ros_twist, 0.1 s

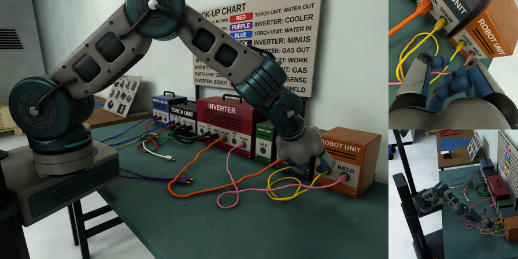R 395 -557 105, 64 -21 -74, -31 -95 1, 26, tips 0 -22 158, -12 0 129, 0 23 157, 23 0 97. Base. Camera -284 -629 391, 81 52 -28, 53 -84 -2

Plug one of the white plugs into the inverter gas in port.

twist: {linear: {x: -0.094, y: 0.166, z: 0.063}, angular: {x: 0.00, y: 0.00, z: 0.00}}
gripper: {position: 0.026}
thumb: {thumb_x: 0.000, thumb_y: 0.000, thumb_z: 0.000}
index: {index_x: 0.000, index_y: 0.000, index_z: 0.000}
middle: {middle_x: 0.000, middle_y: 0.000, middle_z: 0.000}
ring: {ring_x: 0.000, ring_y: 0.000, ring_z: 0.000}
cmd_vel: {linear: {x: 0.000, y: 0.000}, angular: {z: 0.00}}
